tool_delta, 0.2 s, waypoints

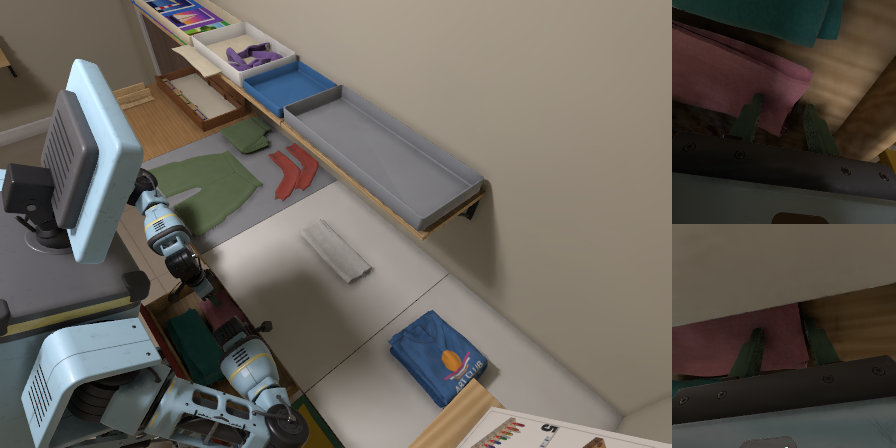R -225 1138 482, 6 97 23, 64 14 -75, 47. L -371 1138 657, 24 97 2, -63 14 77, 48. Base. Camera 1831, 3 75 66, 100 -3 0

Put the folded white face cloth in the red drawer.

R501507498501500500506 L500508498499500500506 B500500500
